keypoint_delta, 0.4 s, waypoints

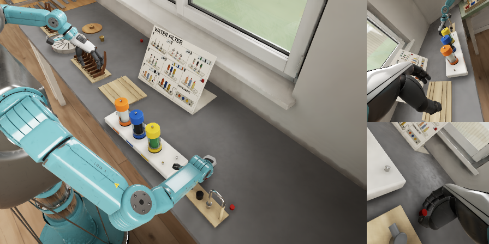R 88 930 581, 0 100 0, 51 0 86, 24, tips 16 27 124, 24 66 125, 6 66 125. L -419 714 1026, 0 100 0, -98 0 18, 62, tips 15 -8 125, 24 -85 126, 6 -85 126. Base. Camera 948, 0 73 68, 100 0 0

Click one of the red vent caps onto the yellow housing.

R500500500505500508495500492t499504500i500495500m500493500 Lt500500500i500499500m500500500 B500500500
